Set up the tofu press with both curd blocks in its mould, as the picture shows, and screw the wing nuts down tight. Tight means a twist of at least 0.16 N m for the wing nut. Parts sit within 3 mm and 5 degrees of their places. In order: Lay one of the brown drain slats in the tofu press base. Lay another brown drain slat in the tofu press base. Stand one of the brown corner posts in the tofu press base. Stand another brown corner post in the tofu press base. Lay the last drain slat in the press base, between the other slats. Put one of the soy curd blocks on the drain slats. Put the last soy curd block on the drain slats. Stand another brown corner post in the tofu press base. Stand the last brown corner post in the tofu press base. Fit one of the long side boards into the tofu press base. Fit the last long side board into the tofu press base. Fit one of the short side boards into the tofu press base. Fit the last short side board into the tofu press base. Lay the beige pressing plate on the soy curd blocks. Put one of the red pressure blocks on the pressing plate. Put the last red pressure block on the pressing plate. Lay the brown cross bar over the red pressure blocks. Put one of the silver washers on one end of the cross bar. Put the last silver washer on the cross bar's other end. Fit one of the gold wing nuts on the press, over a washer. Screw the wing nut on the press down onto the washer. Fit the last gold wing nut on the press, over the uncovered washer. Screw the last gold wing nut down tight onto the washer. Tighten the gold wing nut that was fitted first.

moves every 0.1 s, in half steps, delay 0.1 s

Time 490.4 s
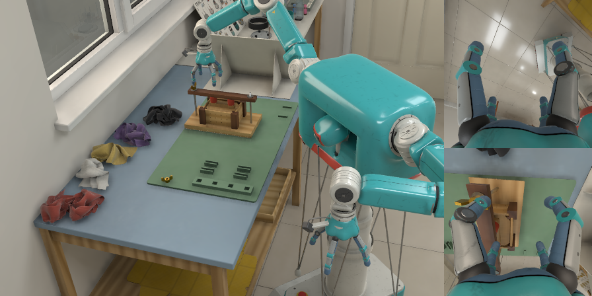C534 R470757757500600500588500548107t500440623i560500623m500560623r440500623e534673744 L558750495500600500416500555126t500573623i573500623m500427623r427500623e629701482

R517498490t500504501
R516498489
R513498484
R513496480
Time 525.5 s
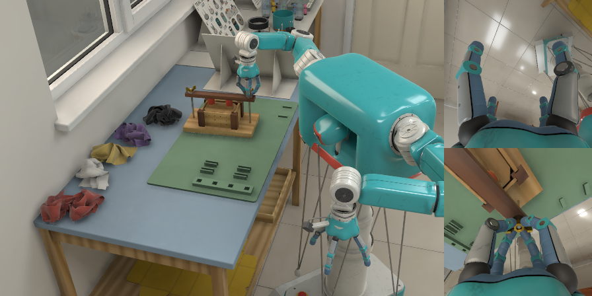C534 R511758724500600500593500464013t500487623i515500623m500514623r488500623e566727765 L558750495500600500416500555126t500573623i573500623m500427623r427500623e629700482

R499496502500596500500i491500496m501493497 L500498500
R500498500500598500500m501492497
R500498500500598500500m501492496r507500496
R500498500500596500500i490500495m501492496e506486502
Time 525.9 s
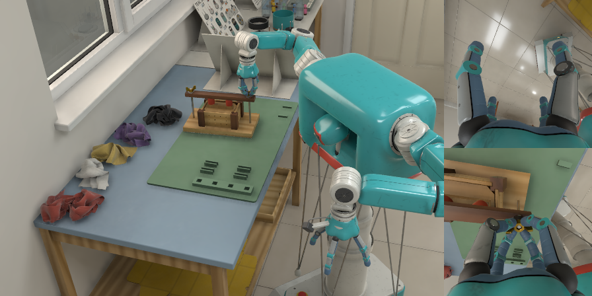C534 R511758724500600500545500411013t500487623i515500623m500514623r488500623e566725765 L558750495500600500416500555126t500573623i573500623m500427623r427500623e629700482

R501498498500596500500t500505497m501492496
R503496499500596500500i489500495m501492497
R502498501500596500500t500507497m501493497r507500496
R500498500500596500500m502493497r508500496
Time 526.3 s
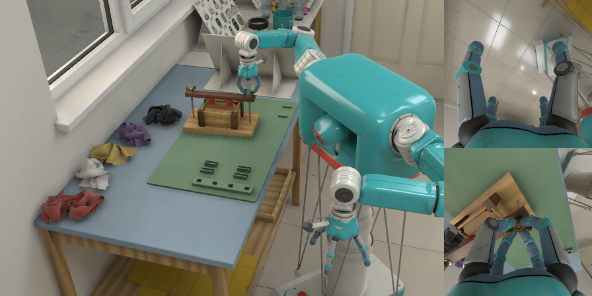C534 R511758724500600500475500403013t500487623i515500623m500513623r488500622e567723766 L558750495500600500416500555126t500573623i573500623m500427623r427500623e629701482

R500496500500596500500m502493496
R500498500500598500500m502493496
R501498498500598500500m502493496
R503498499500596500500m502493497
